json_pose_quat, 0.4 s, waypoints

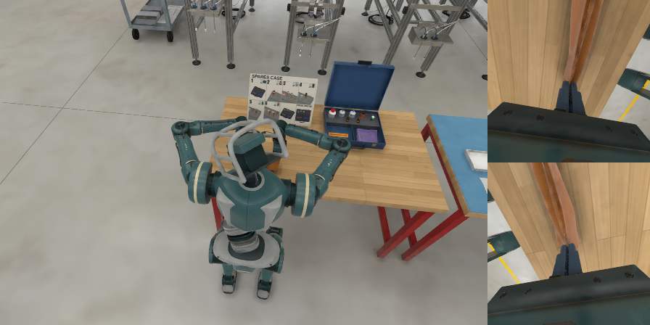R 414 -96 98, -5 0 -100, 100 0 -5, 3. L 413 97 99, -5 0 -100, -100 0 5, 3. Base. Camera -573 -59 1272, 61 9 -79, 14 -99 0
{"right": {"position": [0.414, -0.096, 0.098], "rotation": [0.017, -0.708, -0.706, 0.017], "gripper": 0.003}, "left": {"position": [0.413, 0.097, 0.099], "rotation": [0.016, 0.708, -0.706, -0.016], "gripper": 0.003}, "base": [0.000, 0.000, 0.000]}

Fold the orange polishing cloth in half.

{"right": {"position": [0.440, -0.096, 0.073], "rotation": [0.049, -0.706, -0.705, 0.048]}, "left": {"position": [0.439, 0.097, 0.074], "rotation": [0.047, 0.706, -0.705, -0.047]}}
